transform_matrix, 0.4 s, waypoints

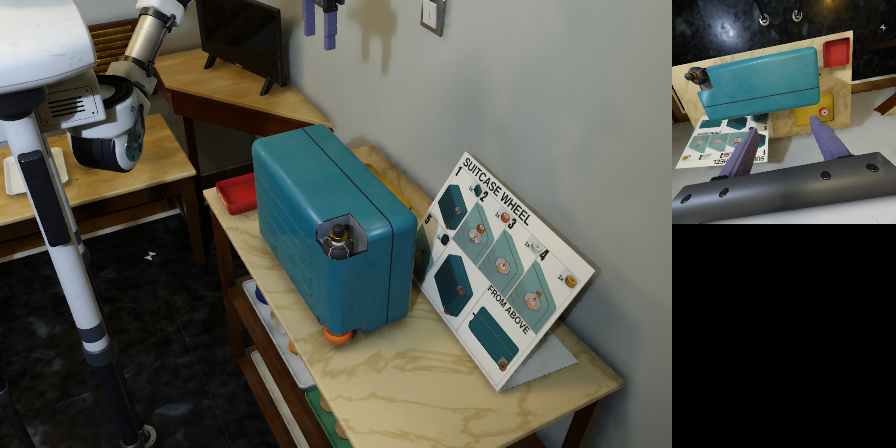R 658 -58 536, 0 0 -100, -6 100 0, 68. Base. Camera 153 -1120 1006, 36 70 -62, 89 -45 0
matrix: -0.998 -0.057 0.002 0.658 -0.057 0.998 0.000 -0.058 -0.002 0.000 -1.000 0.536; gripper: 0.068
base: 0.000 0.000 0.000

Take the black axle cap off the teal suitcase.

matrix: -0.921 -0.391 -0.002 0.613 -0.391 0.921 -0.002 -0.185 0.002 -0.001 -1.000 0.467; gripper: 0.043
